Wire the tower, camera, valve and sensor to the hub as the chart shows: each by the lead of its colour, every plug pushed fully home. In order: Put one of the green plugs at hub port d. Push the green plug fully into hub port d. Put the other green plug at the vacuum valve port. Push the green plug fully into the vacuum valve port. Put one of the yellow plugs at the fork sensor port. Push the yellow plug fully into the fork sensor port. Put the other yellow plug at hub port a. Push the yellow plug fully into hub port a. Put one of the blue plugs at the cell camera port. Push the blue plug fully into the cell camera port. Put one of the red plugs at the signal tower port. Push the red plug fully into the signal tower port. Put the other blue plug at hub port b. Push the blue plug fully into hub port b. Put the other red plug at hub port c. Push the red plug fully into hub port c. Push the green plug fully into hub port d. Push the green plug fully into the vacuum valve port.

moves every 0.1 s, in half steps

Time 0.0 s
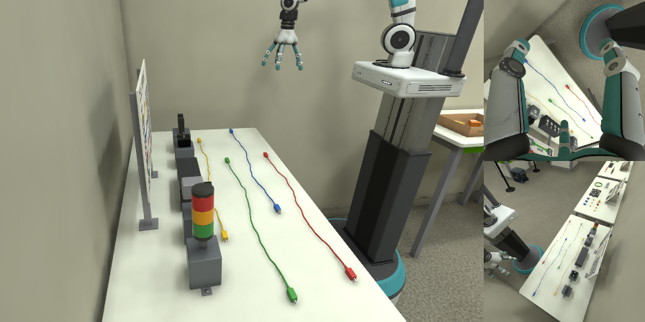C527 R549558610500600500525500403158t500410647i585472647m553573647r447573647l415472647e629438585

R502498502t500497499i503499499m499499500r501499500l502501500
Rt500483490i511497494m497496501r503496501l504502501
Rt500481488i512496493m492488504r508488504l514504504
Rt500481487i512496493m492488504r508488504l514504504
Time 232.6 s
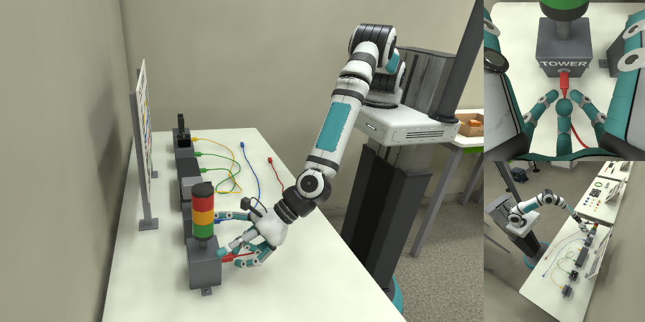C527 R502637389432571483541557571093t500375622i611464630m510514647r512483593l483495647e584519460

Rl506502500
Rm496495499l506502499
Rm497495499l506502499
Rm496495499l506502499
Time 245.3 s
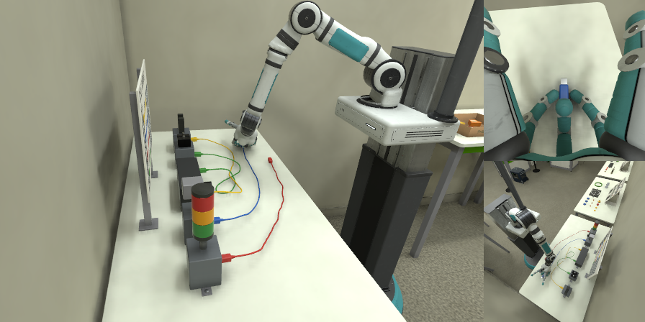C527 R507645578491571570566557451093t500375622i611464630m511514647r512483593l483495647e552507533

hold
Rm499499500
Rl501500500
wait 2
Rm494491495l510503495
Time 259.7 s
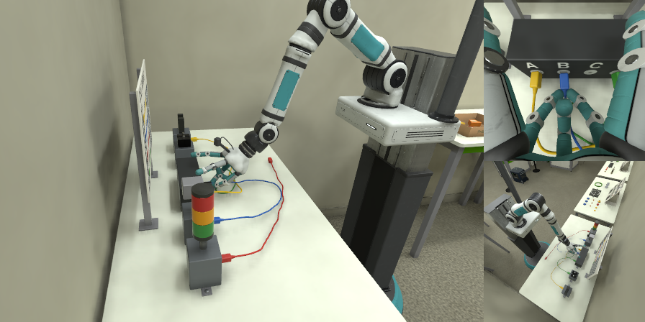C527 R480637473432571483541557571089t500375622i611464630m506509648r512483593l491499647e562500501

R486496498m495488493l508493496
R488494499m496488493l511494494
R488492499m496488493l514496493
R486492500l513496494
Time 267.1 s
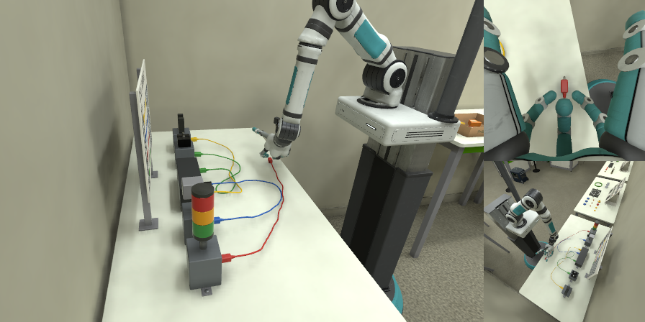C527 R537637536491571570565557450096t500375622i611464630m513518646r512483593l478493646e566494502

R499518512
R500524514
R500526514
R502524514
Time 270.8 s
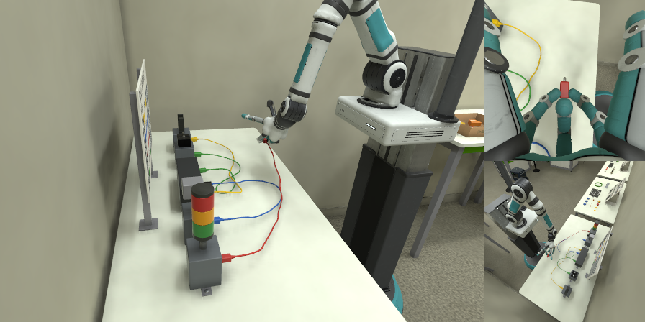C527 R527619533471571564578557473091t500375622i611464630m510510645r512483593l488494645e579480508

R463482494500468500500
R463486494500468500500
R463490492500468502500
R463492492500468502500
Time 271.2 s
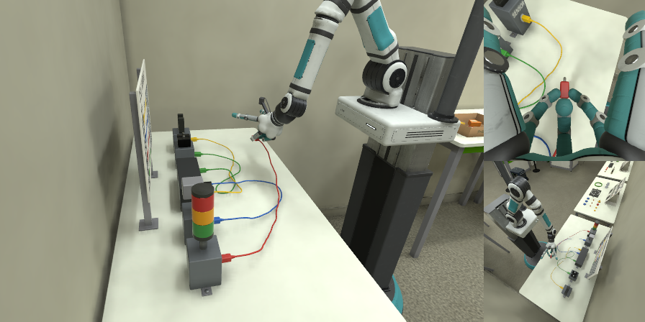C527 R518617531456571556582557492091t500375622i611464630m510510645r512483593l488494645e581478510

R465496492498468500500
R467498490498468500500
R468500488500468500500
R468502486500470500500
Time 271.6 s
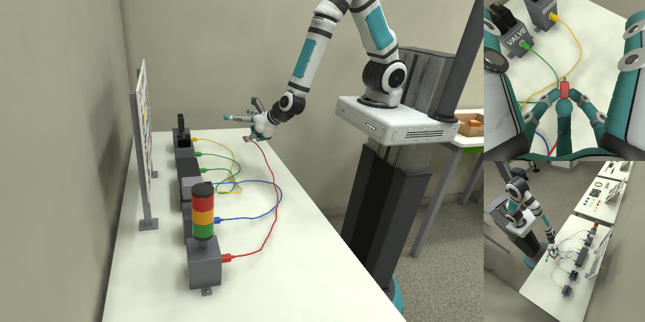C527 R510617528445571544582556511091t500375622i611464630m510510645r512483593l488494645e581478513

R468504484498470502500
R470504483498468502500
R472506481500468500500
R471506479500468500500
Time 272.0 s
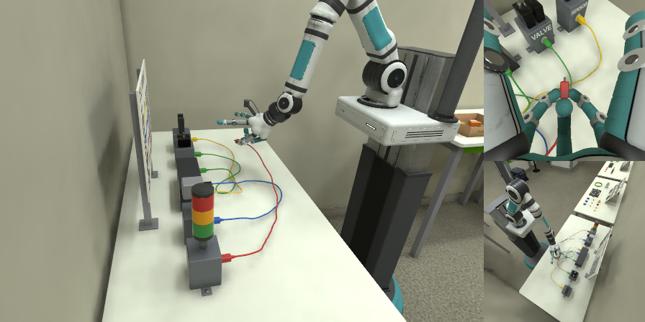C527 R503618523436571530577556530091t500375622i611464630m510510645r512483593l488494645e579479514

R471506477498468500500
R473506477498468500500
R473508473498468500500
R472510469500468500500
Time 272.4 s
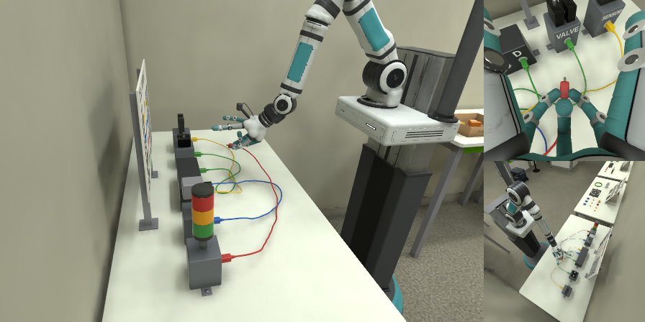C527 R496620517431571514568556547091t500375622i611464630m510510645r512483593l488494645e576480516

R474510465500468500500
R479512458498468500500
R484516451498468500500
R487520443498468500500
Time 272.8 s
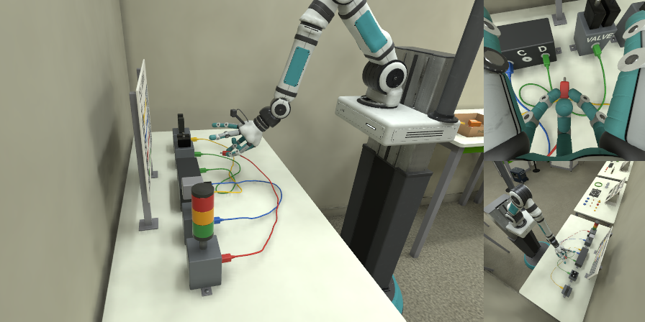C527 R492624506430572498555556562091t500375622i611464630m510510645r512483593l488494645e572483516

R486522435498470500500
R482524436500474500500
R477528440500478500500
R470530451498484500500
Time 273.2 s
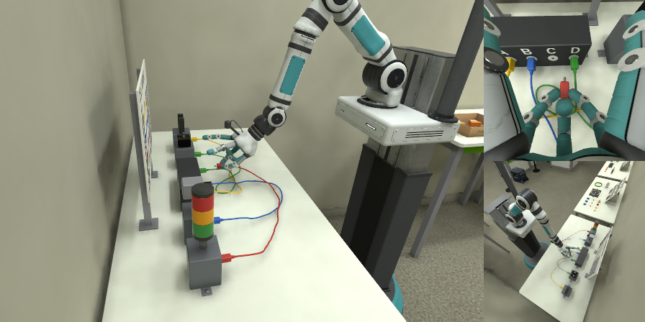C527 R487630492432572485543556571091t500375622i611464630m510510645r512483593l488494645e567489512

R467530460498488502500
R468528469
R471522479500496500500
R483512492
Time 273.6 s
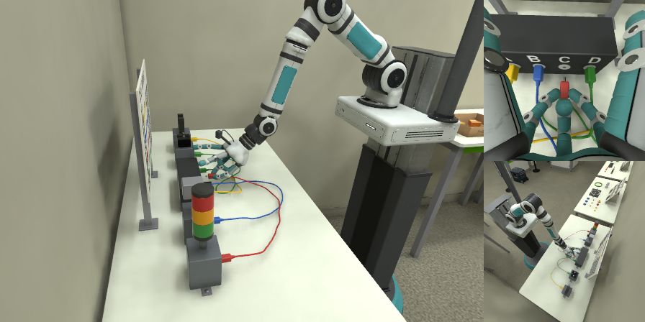C527 R480636486432572482540556573091t500375622i611464630m510510645r512483593l488494645e562497509

R496502498
hold
hold
R496498502
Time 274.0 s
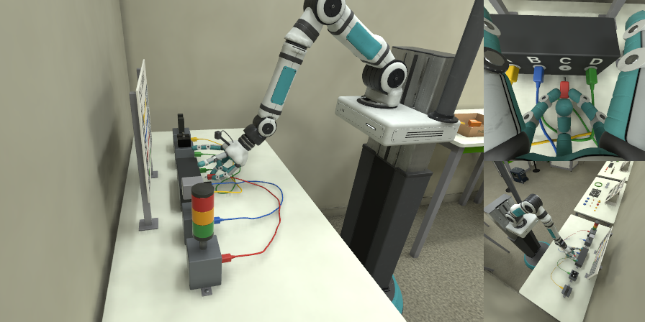C527 R480636485432571482540556573091t500375622i611464630m510510645r512483593l488494645e561497509

R490498501
R488498499
R488498499500500498500
R488498499
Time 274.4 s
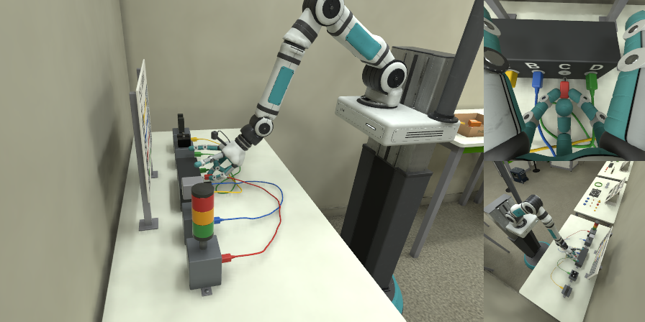C527 R477636485433572482540555573091t500375622i611464630m510510645r512483593l488494645e560498509

R488498499
R492498501
R494498501
R496498500
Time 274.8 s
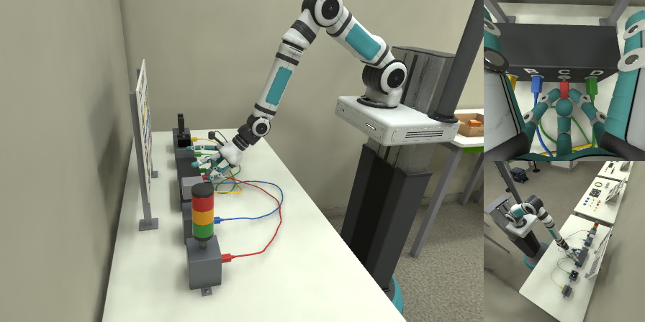C527 R475636484433572482540555573091t500375622i611464630m510510645r512483593l488494645e560499509

R496498500
R494498501
R494498501
R494498501
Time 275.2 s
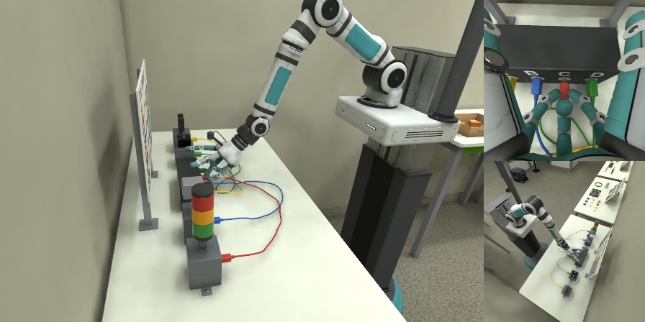C527 R475636484433572482540555573091t500375622i611464630m509511645r512483593l488495645e560499509

R492498501
R490496501
R490496501
hold
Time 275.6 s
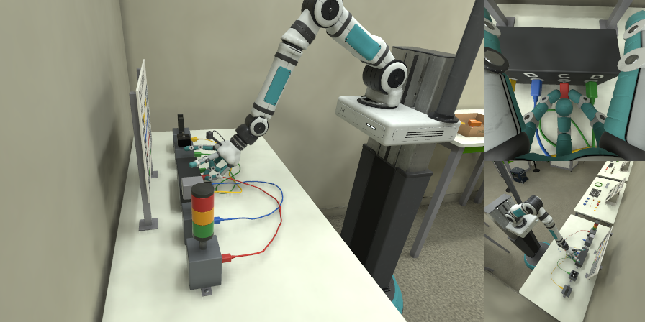C527 R474636484433572482540555573091t500375622i611464630m509512645r512483593l487496645e560500509

hold
R494496501
R494494501
hold
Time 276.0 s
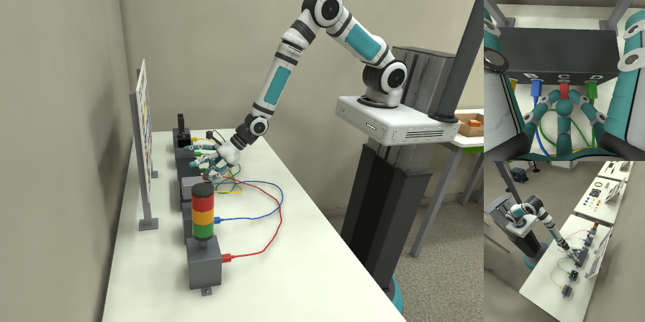C527 R474636484433572482540555573091t500375622i611464630m509512645r512483593l487496645e560500509

R494494501
hold
hold
hold
Rm503505500l495498500
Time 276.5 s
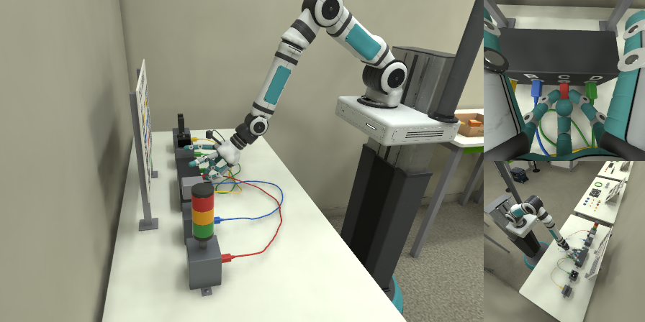C527 R474636484434573482540555573091t500375622i611464630m508512645r512483593l487496645e560499509

hold
Rm504504500l495498500
Rm504505500l494498500
Rm503503501l497499501
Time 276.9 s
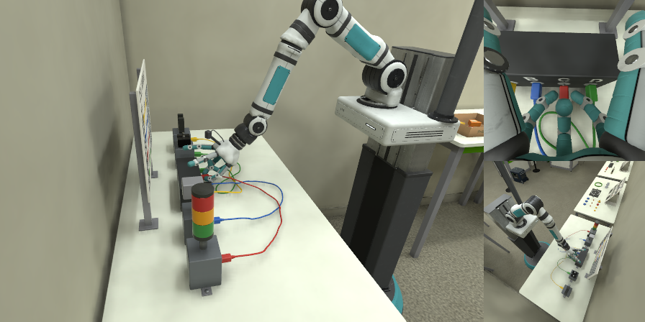C527 R473635484433572482540555573095t500375622i611464630m512517645r512483593l480494645e560499509

Rm504503501l499500500
Rm503502502
R500498502m502501502
Rm500498501l501500500
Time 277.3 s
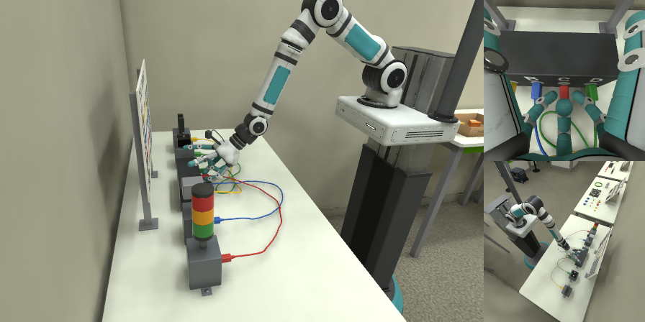C527 R473635484433572482540555573096t500375622i611464630m513518646r512483593l480494645e560499509

R500498502500498500500m499496501
Rm497495499
Rm498498500l500500501
Rm499501500l500500501
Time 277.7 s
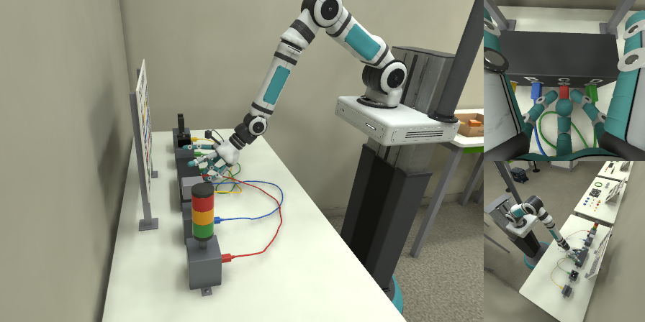C527 R473635484433572482540555573094t500375622i611464630m511514646r512483593l480494646e560499509

R508500503498502500500
R515502506
R519504508498502502500
R521504508498504502500
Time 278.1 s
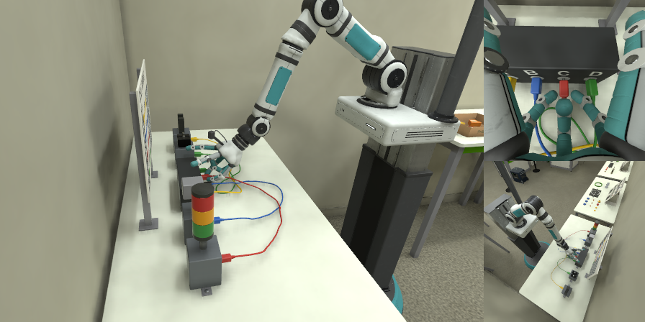C527 R476636485432572482541556572095t500375622i611464630m511516647r512483593l480494646e560499509

R521504508
R517502506500502502500
R511502505
hold
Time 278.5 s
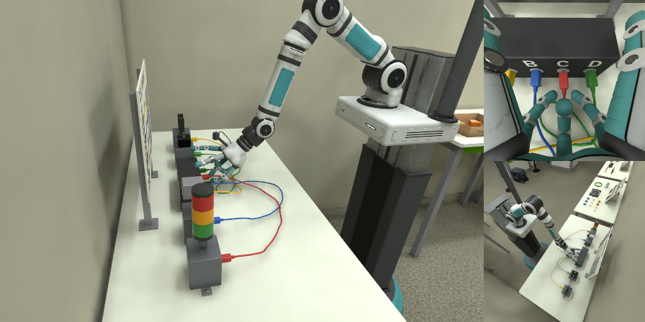C527 R478637486432571483541557571095t500375622i611464630m511516647r512483593l480494646e560499508

R502498502
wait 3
Rm497495500l506502500
hold
Rm497495500
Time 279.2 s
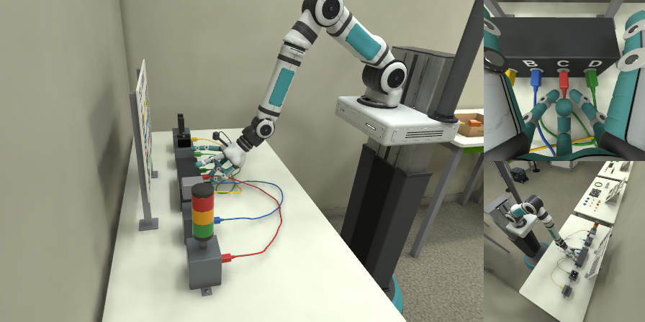C527 R478637486432571483541557571092t500375622i611464630m509513647r512483593l485495647e560499508

Rm496495500l506502500
Rm496495499l506502499
Rm496495499
Rm497495498l506502498
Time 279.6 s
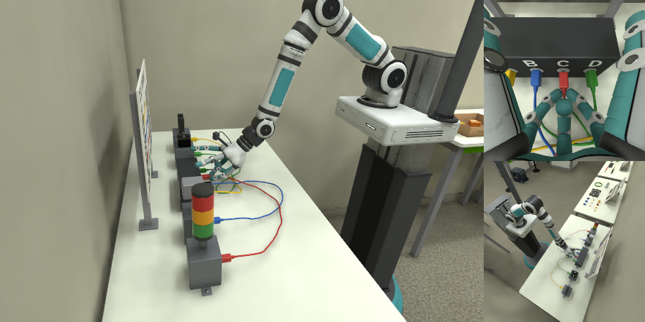C527 R478637486432571483541557571088t500375622i611464630m506508647r512483593l489497646e560499508

Rm496494497l506501499
Rm495493496
Rm494493496
Rm493492495l507503497
Rm492491494l509504496
Rm491491492l510505494
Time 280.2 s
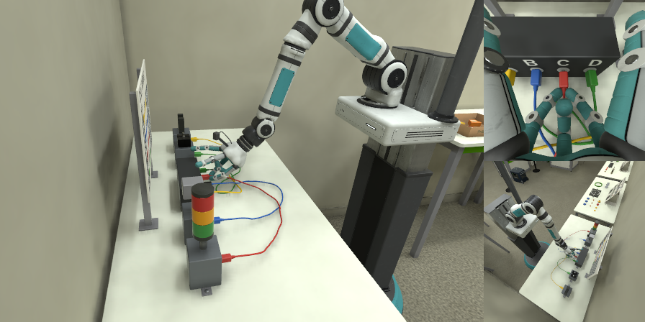C527 R479637486432571483541557571087t500375622i611464630m506507647r512483593l491496648e560499508

R498498500
R494498501
R494496501
R492496501m498497498l504501497
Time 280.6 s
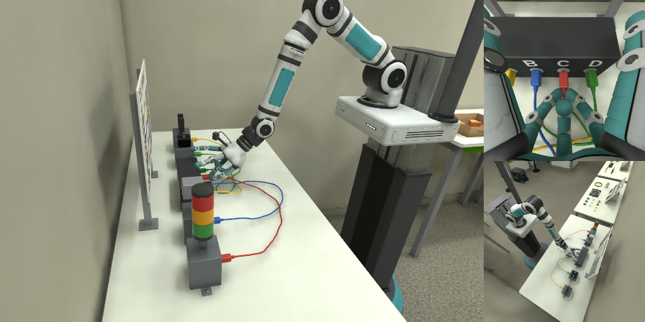C527 R478637485432571483541557571087t500375622i611464630m505508647r512483593l491498647e560499508

R492496499m497495496l507502496
R490496499m495492494l509501494
R490496499m494489493l513501493
R490496499498500502500m495489494l513499493
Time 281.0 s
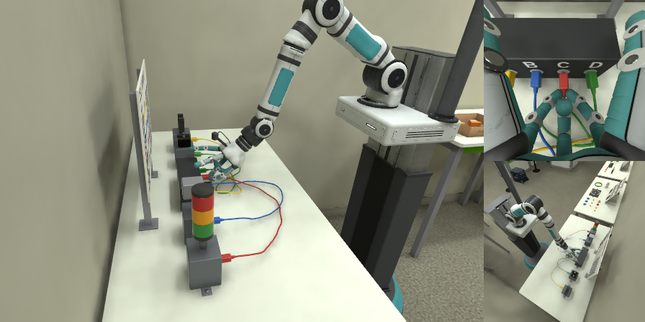C527 R478637485432571483541556571088t500375622i611464630m505509647r512483593l490498647e560499508

R488494499m497489494l513498493
R486494500
R486494498
R486494498
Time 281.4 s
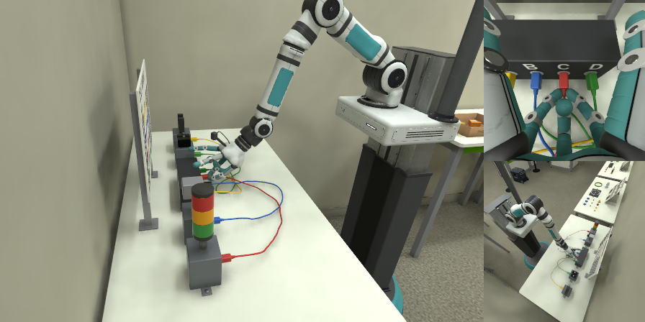C527 R477637485432571483541557571088t500375622i611464630m506508646r512483593l491497647e560499508

hold
R484494500
R484492498
R482492498
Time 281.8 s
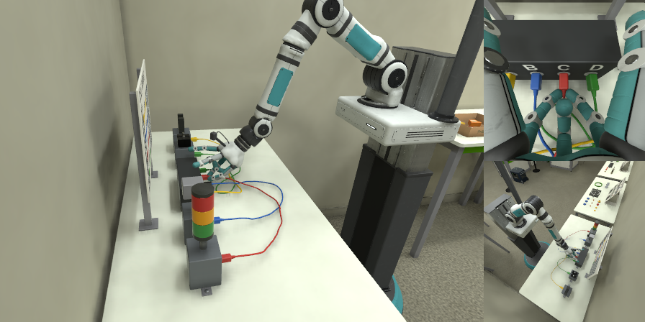C527 R477637485433572483542556571088t500375622i611464630m505508646r512483593l490498647e560500508

R482492498
R480490498
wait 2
Rm499492497l509498497
Rm501490497l509496498
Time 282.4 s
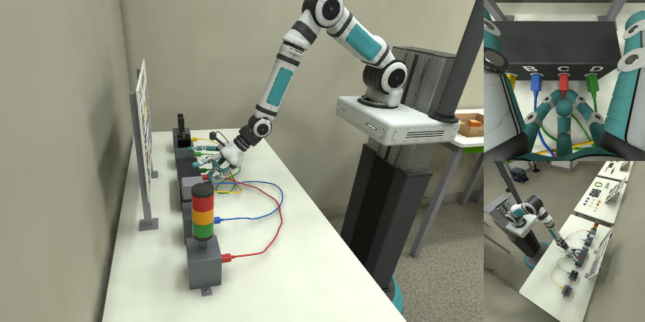C527 R476637485433572483542556571088t500375622i611464630m504510647r512483593l488499647e560500508

Rm503489497l509493498
R488494499m503488497l510493497
R490494501m502487496l512494496
R492496501m502486495l513495494
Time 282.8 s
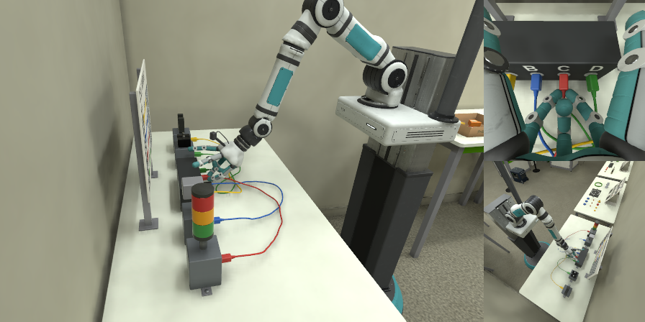C527 R477637485433572483542556571088t500375622i611464630m505508647r512483593l489498648e560500508

R494494501
R496494500
R496494502
R498494502
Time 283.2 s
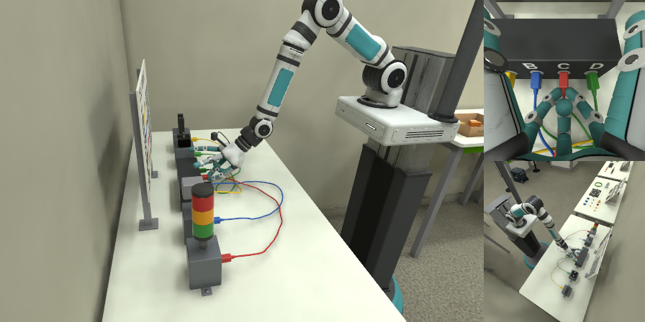C527 R477637485432571483541557571087t500375622i611464630m507506647r512483593l491495647e560500508

R502494504
R502494504
R504496504m494502498l503506497
Rm491504498l505511496
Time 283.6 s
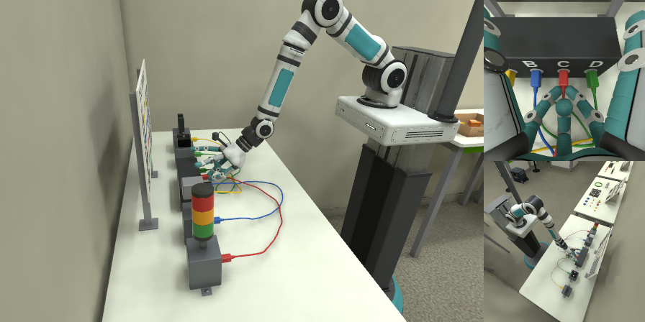C527 R478637485432571483541557571087t500375622i611464630m508503647r512483593l492493647e560499508

Rm492505498l507512494
Rm490502496l509512492
Rm489498495l510511492
Rm489494493l510508492
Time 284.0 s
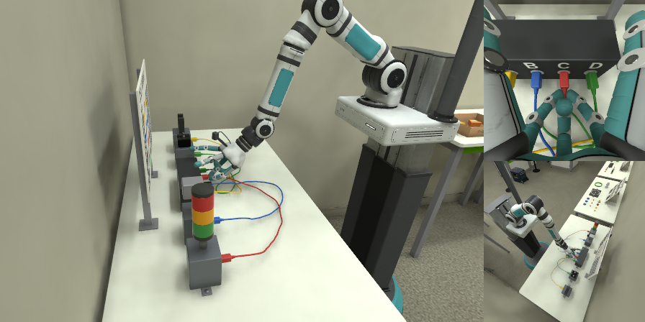C527 R477637485431570482541557571089t500375622i611464630m504511647r512483593l491500647e560499508

Rm500507500l493501500
hold
Rm502506500l494500500
Rm506503500l495496500
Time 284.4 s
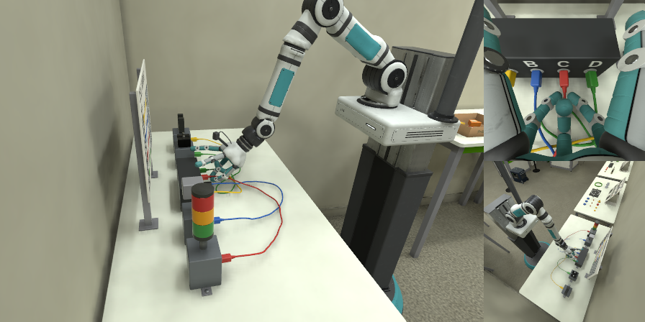C527 R478637485431571483541557571093t500375622i611464630m505517647r512483593l485501646e560499508

Rm508502500l496494500
Rm507502500l496494500
Rl495495501
hold
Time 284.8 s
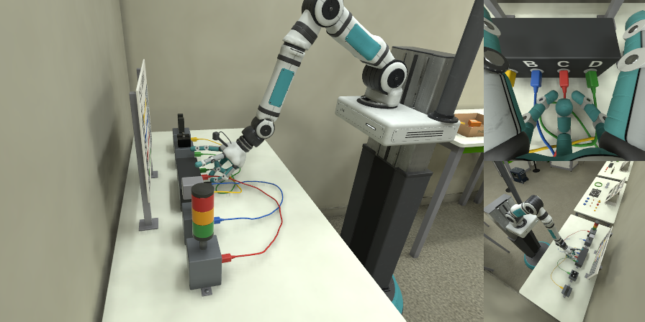C527 R478637485431571483541557571096t500375622i611464630m512518647r512483593l480494646e560499508

Rm501500500
hold
hold
R504486504
R507474505
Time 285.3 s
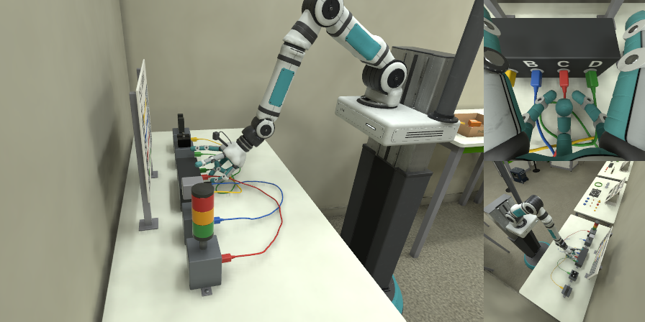C527 R478636485431571483541557571096t500375622i611464630m513518647r512483593l479493647e560498509

R506470513500498502500
R502476520
R495486529
R494494537498502500500
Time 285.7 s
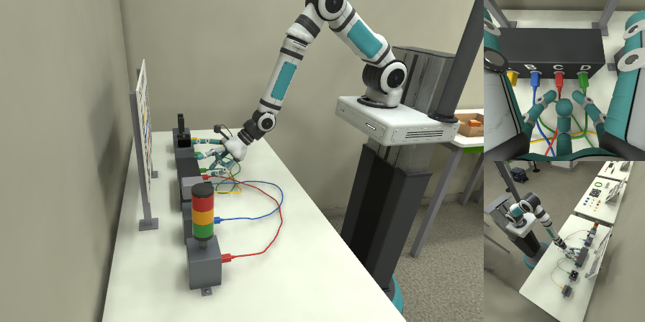C527 R478632489431570482540557572096t500375622i611464630m513518647r512483593l479493647e562495511

R493498541
R490500539500502500500
R490510531
R490518519
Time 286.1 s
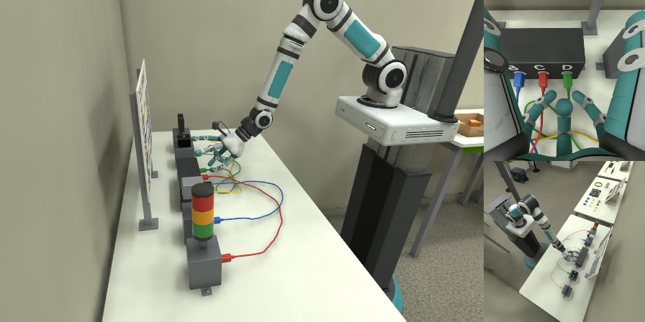C527 R476633497431570483541558571096t500375622i611464630m513518647r512483593l479493647e561496516

R491522509
R490520503500500498500
R496514502
hold
